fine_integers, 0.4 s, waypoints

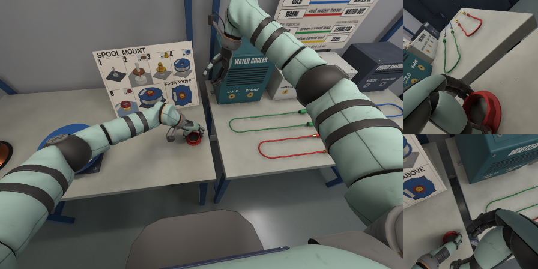R 588 -109 264, -32 72 -62, 24 -56 -79, 50, tips 13 8 105, 20 71 105, 5 71 106. L 508 -32 18, 0 0 -100, -17 98 0, 52, tips 13 -8 105, 20 -73 105, 5 -74 105. Base. Camera 119 -11 609, 56 -9 -83, -14 -99 1
58838,-10877,26448,-21964,-4579,2271,4973,1263,841,10474,2025,7097,10501,528,7050,10555,50827,-3246,1783,-2720,31283,-67,5247,1279,-838,10452,2021,-7328,10547,522,-7361,10521,0,0,0

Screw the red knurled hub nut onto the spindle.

58840,-10858,26445,-21973,-4580,2272,4942,1260,891,10471,2021,7104,10497,531,7030,10552,50878,-3174,3114,-2720,31284,-67,3787,1395,-2867,10221,1912,-6230,10532,525,-6278,10402,1,-3,-1
